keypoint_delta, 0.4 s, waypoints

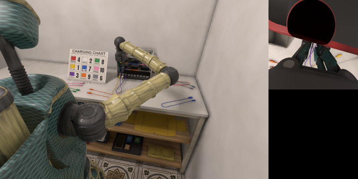R -98 514 1139, 2 99 12, 98 0 -18, 17. Base. Camera 1392, 1 54 84, 100 -3 0

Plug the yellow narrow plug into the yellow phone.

R509478467472500509532500490
